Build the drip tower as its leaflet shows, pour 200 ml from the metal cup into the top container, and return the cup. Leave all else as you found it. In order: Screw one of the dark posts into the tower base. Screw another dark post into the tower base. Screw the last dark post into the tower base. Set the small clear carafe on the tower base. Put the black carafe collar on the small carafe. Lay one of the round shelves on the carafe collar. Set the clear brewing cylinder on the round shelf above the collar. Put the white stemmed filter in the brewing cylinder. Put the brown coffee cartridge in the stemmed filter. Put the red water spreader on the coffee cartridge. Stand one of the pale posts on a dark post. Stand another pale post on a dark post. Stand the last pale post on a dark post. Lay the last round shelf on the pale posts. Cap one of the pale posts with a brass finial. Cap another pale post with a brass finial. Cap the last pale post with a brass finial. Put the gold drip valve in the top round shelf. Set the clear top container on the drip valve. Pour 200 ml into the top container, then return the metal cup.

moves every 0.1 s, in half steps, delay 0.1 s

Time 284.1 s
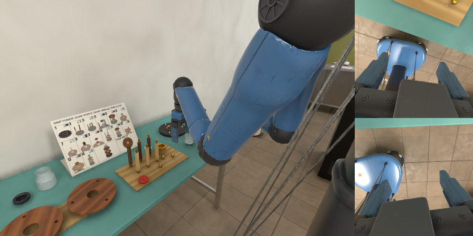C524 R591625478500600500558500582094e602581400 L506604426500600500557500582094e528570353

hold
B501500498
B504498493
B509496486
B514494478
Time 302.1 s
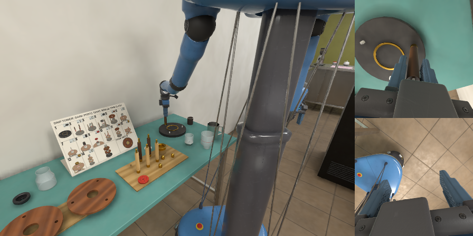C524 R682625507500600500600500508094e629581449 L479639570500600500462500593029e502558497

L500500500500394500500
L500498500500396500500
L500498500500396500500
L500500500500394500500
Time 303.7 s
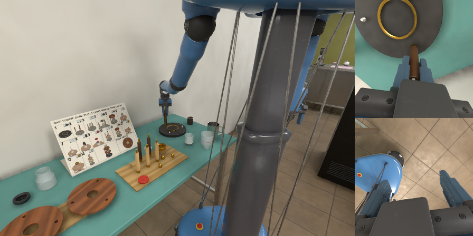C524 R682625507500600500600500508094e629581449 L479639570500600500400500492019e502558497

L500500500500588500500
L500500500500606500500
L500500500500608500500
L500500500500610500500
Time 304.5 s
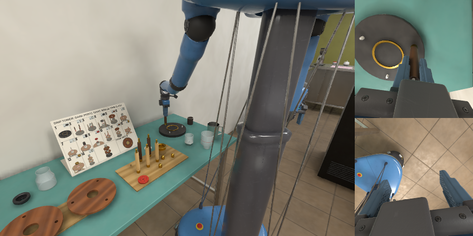C524 R681625507500600500600500508094e629581449 L479639570500600500493500600019e502558497

L500500500500608500500
L502500501500608500500
L502500501500610500500
L502500501500610500500
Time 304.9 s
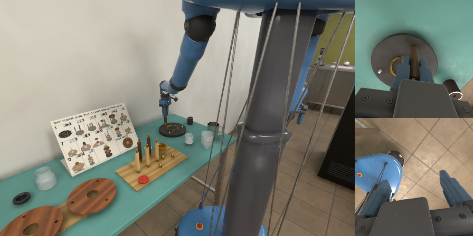C524 R682625507500600500600500508094e629581449 L478639570500600500569500572019e502558497

L500500500500610500500
L500500500500610500500
L502500501500610500500
L502500501500608500500
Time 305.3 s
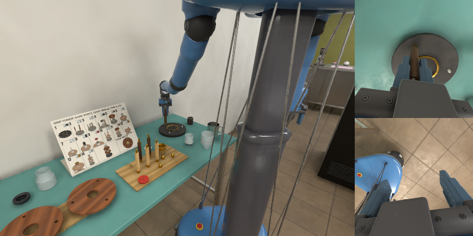C524 R682625507500600500600500508094e629581449 L479640570500600500600500497019e503558497

L502500501500608500500
L500500500500610500500
L500500500500610500500
L500500500500610500500
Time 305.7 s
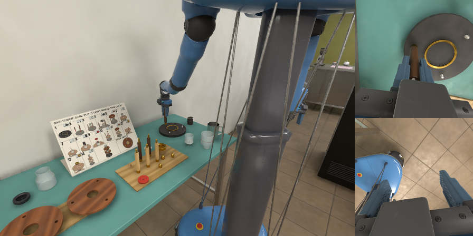C524 R682625507500600500600500508094e629581449 L479640570500600500565500424019e502558497

L502500501500610500500
L502500501500610500500
L500500500500610500500
L500500500500608500500
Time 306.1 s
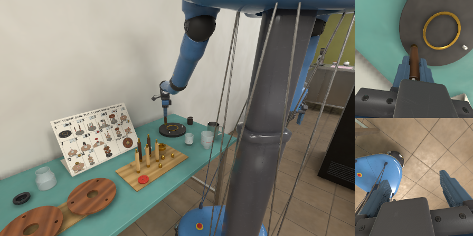C524 R681625507500600500600500508094e629581449 L479640570500600500487500401019e502558497

L500500500500608500500
L500500500500610500500
L500500500500602500500
L502500501500564500500
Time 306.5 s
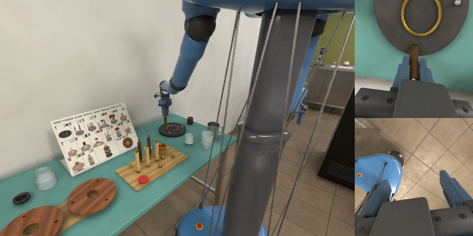C524 R682625507500600500600500508094e629581449 L479640570500600500419500441019e502558497

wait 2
L500500500500500500500
hold
L500500500500500500514
L500500500500500500510
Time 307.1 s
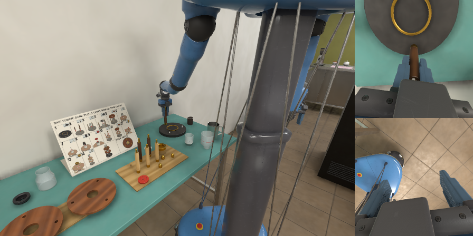C524 R682625507500600500600500508094e629581449 L479640570500600500414500449019e502558497

hold
hold
L500500500500492500500
L500500500500454500500
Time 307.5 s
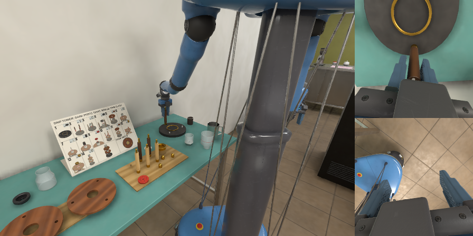C524 R682625507500600500600500508094e629581449 L479640570500600500415500447029e502558497

L500498500500412500500
L500498500500394500500
L500500500500392500500
L500500500500390500500
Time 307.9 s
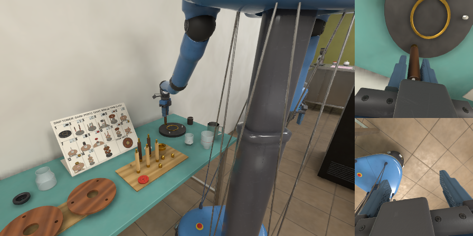C524 R682625507500600500600500508094e629581449 L479640570500600500473500404029e502558497

L500500500500390500500
L501500498500392500500
L501500498500392500500
L500498500500390500500
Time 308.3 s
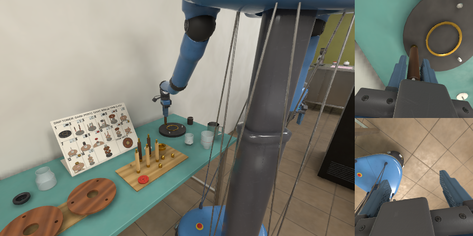C524 R682625507500600500600500508094e629581449 L479640570500600500553500415029e502558497

L500498500500390500500
L500500500500390500500
L500500500498390499500
L500498500500392500500
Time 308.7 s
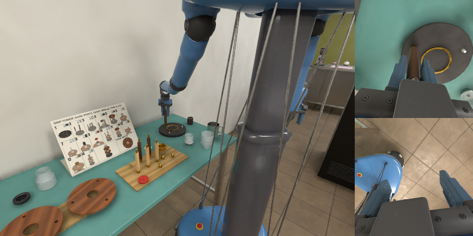C524 R682625507500600500600500508094e629581449 L479640570500600500599500483029e502557497

L500498500500392500500
L501500498500392500500
L500500500500390500500
L500500500500390500500
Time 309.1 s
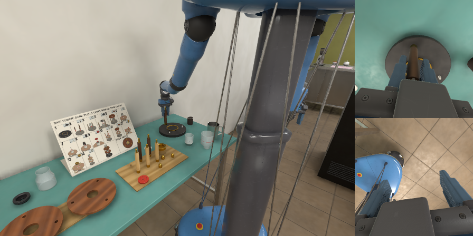C524 R682625507500600500600500508094e629581449 L479640570500600500579500562029e502558497

L500498500500392500500
L500500500500392500500
L500500500500390500500
L500500500500390500500
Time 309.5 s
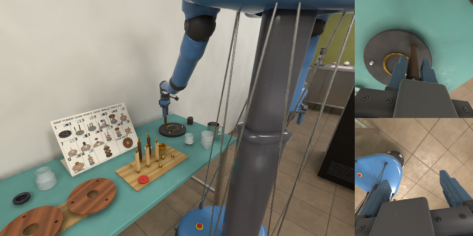C524 R682625507500600500600500508094e629581449 L479640570500600500508500600029e502557498

L501500498500390500500
L500500500500392500500
L500498500502392501500
L500498500502390501500
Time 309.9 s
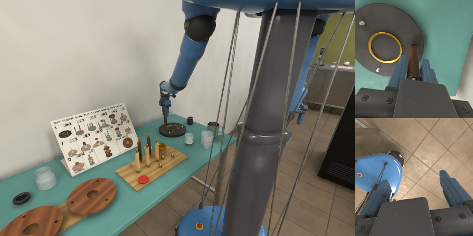C524 R682625507500600500600500508094e629581449 L479640570500600500431500573029e502558497

L501500498500390500500
L500500500500390500500
L500500500500398500500
L500500500500438500500
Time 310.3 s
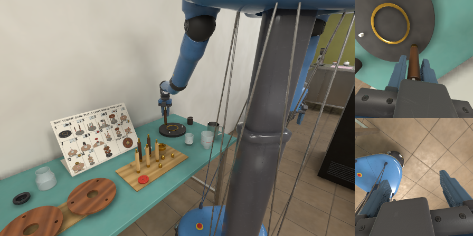C524 R682625507500600500600500508094e629581449 L479640570500600500400500499029e502558497

L500498500500480500500
hold
L500500500500500500471
hold
hold
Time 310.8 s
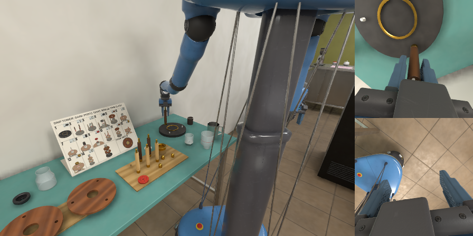C524 R682625507500600500600500508094e629581449 L479640570500600500400500490029e502558497

hold
hold
hold
L501498498500508500500
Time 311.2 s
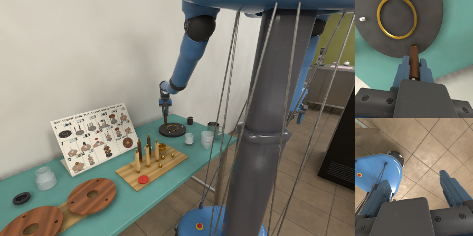C524 R681625507500600500600500508094e629581449 L478640570500600500400500490019e502558497

L501500498500546500500
L501500498500588500500
L501500498500606500500
L500500500500608500500
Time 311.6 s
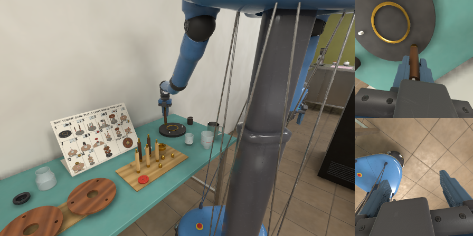C524 R682625507500600500600500508094e629581449 L479640570500600500406500535019e502558497

L500500500500610500500
L500500500500610500500
L500500500500608500500
L500500500500608500500
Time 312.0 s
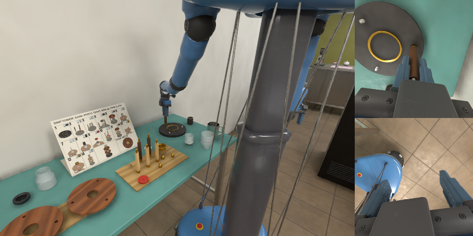C524 R682625507500600500600500508094e629581449 L479640570500600500463500593019e502558497

L500500500500610500500
L500500500500610500500
L500500500500608500500
L499500502500608500500
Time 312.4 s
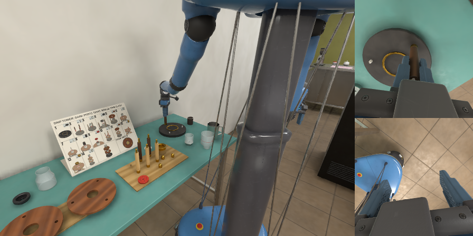C524 R682625507500600500600500508094e629581449 L479640570500600500544500590019e502558497

L499500502500610500500
L499500502500610500500
L499500502500610500500
L499500502500608500500
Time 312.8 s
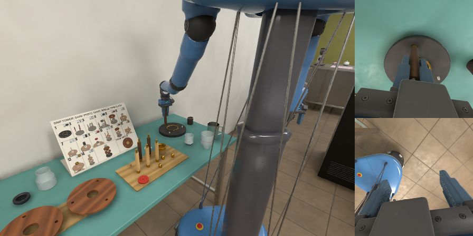C524 R682625507500600500600500508094e629581449 L479640570500600500596500528019e502558497

L501500503500610500500
L501500503500610500500
L501500503500610500500
L501500503500608500500
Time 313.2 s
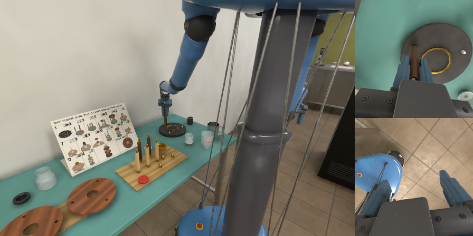C524 R681625507500600500600500508094e629581449 L478640570500600500585500448019e502557497

L502500501500608500500
L502500501500610500500
L502500501500610500500
L502500501500608500500
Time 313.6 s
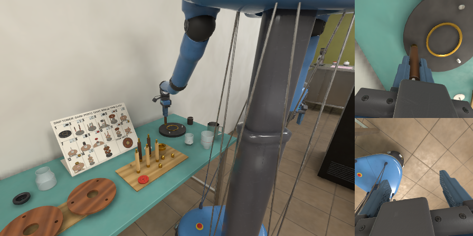C524 R681625507500600500600500508094e629581449 L478640570500600500518500402019e502558497

L502500501500610500500
L502500501500610500500
L502500501500608500500
L502500501500602500500
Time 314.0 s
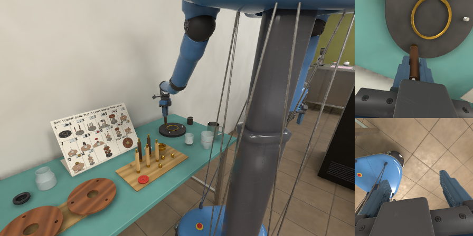C524 R682625507500600500600500508094e629581449 L478640570500600500440500420019e502557498

L503500499500564500500
L503500499500522500500
hold
hold
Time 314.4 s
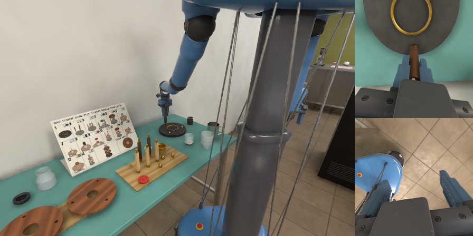C524 R681625507500600500600500508094e629581449 L478640570500600500414500450019e502558497

L503500499500498500515
L503500499500498500510
hold
hold
hold
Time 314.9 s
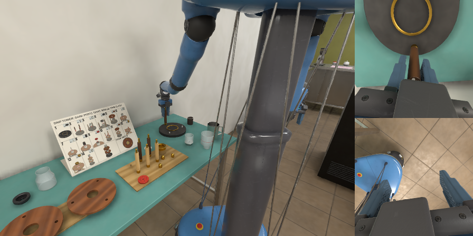C524 R682625507500600500600500508094e629581449 L479640570500600500414500449034e503558497

hold
L498500499500492500500
L498500499500454500500
L500498500500412500500
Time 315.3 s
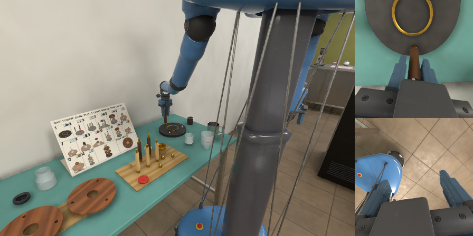C524 R682625507500600500600500508094e629581449 L479640570500600500422500437029e502558497

L500498500500394500500
L500500500500392500500
L500500500500390500500
L500498500500390500500
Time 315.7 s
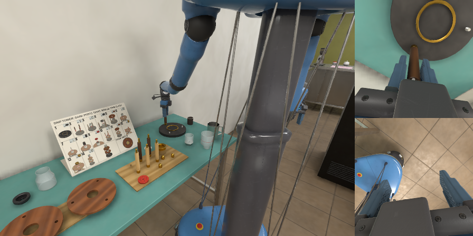C524 R682625507500600500600500508094e629581449 L479640570500600500494500400029e502557497

L500498500500392500500
L500500500500390500500
L500500500500390500500
L500500500500392500500
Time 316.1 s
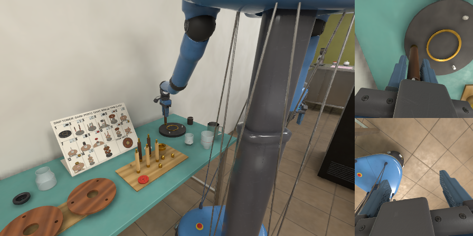C524 R682625507500600500600500508094e629581449 L479640570500600500570500428029e502557498

L501500498500392500500
L501498498500390500500
L500500500500390500500
L500500500500390500500
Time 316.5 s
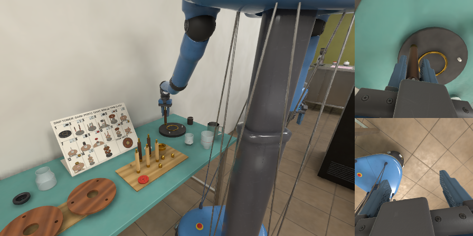C524 R682625507500600500600500508094e629581449 L479640570500600500600500504029e502557497

L500498500500392500500
L500500500500392500500
L500500500500390500500
L500498500500390500500
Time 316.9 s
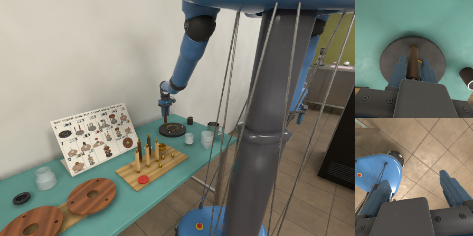C524 R682625507500600500600500508094e629581449 L479640570500600500564500577029e502557498

L500498500500392500500
L500500500500392500500
L500500500500390500500
L500498500502390501500
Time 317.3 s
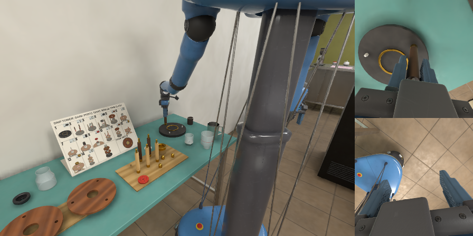C524 R682625507500600500600500508094e629581449 L479640570500600499486501599029e502557498

L498498499502392501500
L501500498500392500500
L500500500500390500500
L500500500500390500500
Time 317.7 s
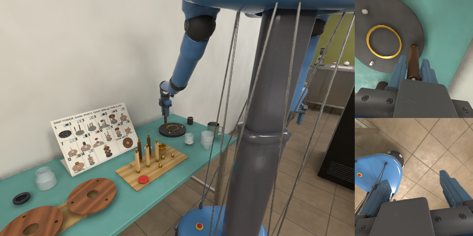C524 R682625507500600500600500508094e629581449 L479640570500600500417500556029e502557498

L500500500500392500500
L500500500500400500500
L500500500500436500500
hold
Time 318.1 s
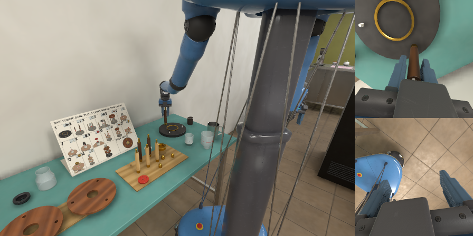C524 R682625507500600500600500508094e629581449 L479640570500600500400500491029e502557498

hold
L500498500500500500471
hold
hold
hold
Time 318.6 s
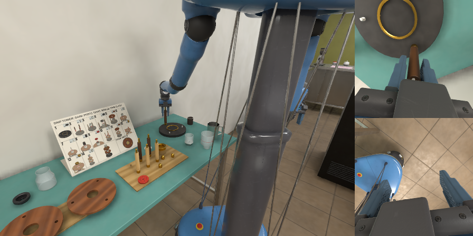C524 R682625507500600500600500508094e629581449 L478640570500600500401500490019e502557498

L501500498
hold
L501500498500508500500
L501500498500548500500
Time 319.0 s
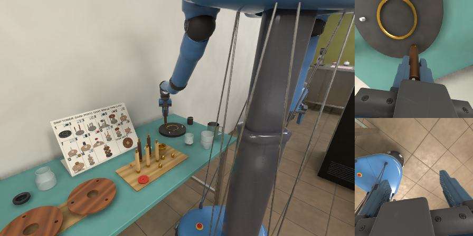C524 R682625507500600500600500508094e629581449 L479640570500600500400500492019e502557498

L501500498500588500500
L501500498500604500500
L500500500500608500500
L500500500500610500500
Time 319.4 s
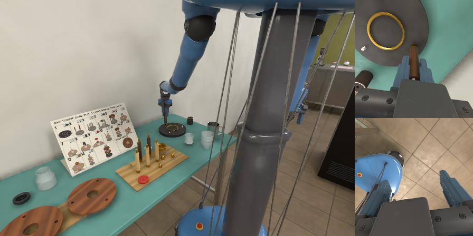C524 R682625507500600500600500508094e629581449 L479640570500600500421500561019e502557498

L500500500500610500500
L500500500500610500500
L500500500500610500500
L500500500500608500500
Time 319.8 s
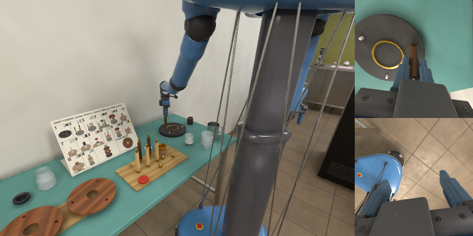C524 R682625507500600500600500508094e629581449 L479640570500600500493500600019e502557497

L500500500500608500500
L499500502500610500500
L499500502500610500500
L499500502500610500500
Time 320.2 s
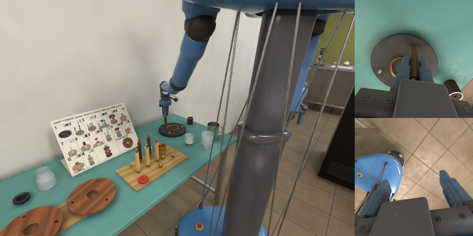C524 R682625507500600500600500508094e629581449 L479640570500600500569500572019e502558497

L499500502500608500500
L499500502500608500500
L499500502500610500500
L501500503500610500500
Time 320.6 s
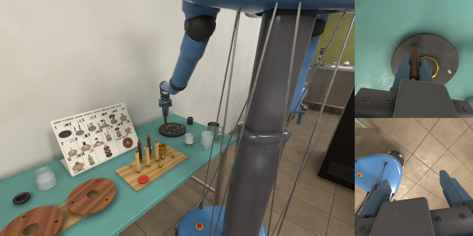C524 R682625507500600500600500508094e629581449 L478640570500600500600500497019e502558497

L501500503500610500500
L501500503500610500500
L501500503500608500500
L501500503500608500500
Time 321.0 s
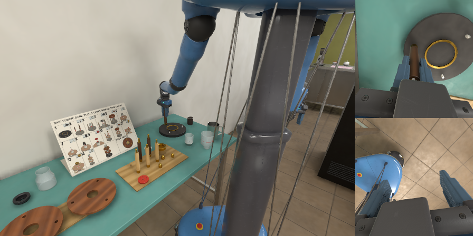C524 R681625507500600500600500508094e629581449 L478640570500600500565500424019e502558497

L502500501500610500500
L502500501500610500500
L502500501500608500500
L502500501500610500500
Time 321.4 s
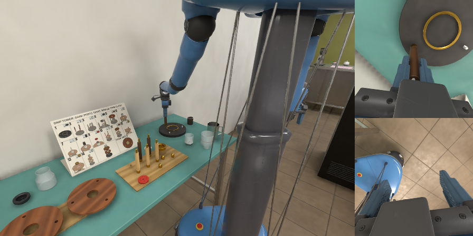C524 R681625507500600500600500508094e629581449 L478640570500600500487500401019e502557497

L502500501500610500500
L502500501500608500500
L503500499500602500500
L503500499500564500500
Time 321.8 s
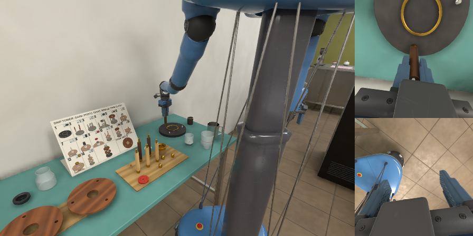C524 R682625507500600500600500508094e629581449 L478640570500600500419500441019e502557498

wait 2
L503500499500500500500
hold
L503500499500500500515
L503500499500500500510
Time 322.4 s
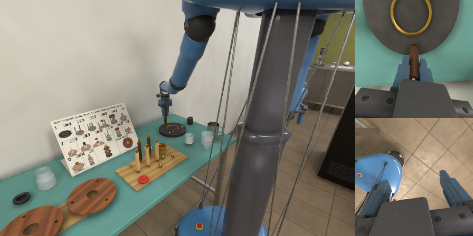C524 R681625507500600500600500508094e629581449 L478640570500600500414500449019e502557498

hold
L501500498500498500500
L500500500500490500500
L500500500500452500500
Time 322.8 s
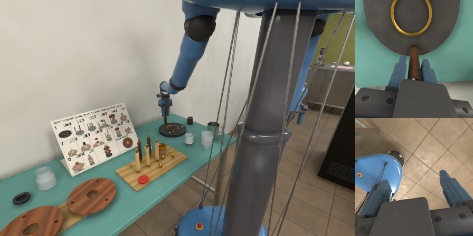C524 R682625507500600500600500508094e629581449 L479640570500600500414500449029e502557498

L500500500500412500500
L498500499500394500500
L498498499500392500500
L500498500500392500500
